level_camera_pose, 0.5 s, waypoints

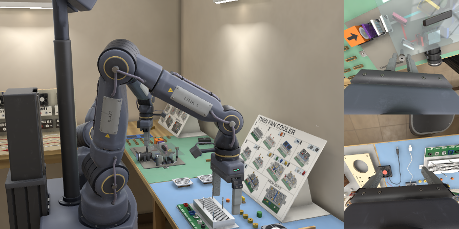R 143 444 949, 0 100 0, -30 0 95, 110. L -130 541 1836, 0 100 0, -11 0 -99, 27. Base. Camera 605, 0 21 98, 100 0 0
R536611487500600500470500595110 L467635709500600500489500401027 B500500500

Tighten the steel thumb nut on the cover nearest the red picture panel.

L467635709500600500572500431000
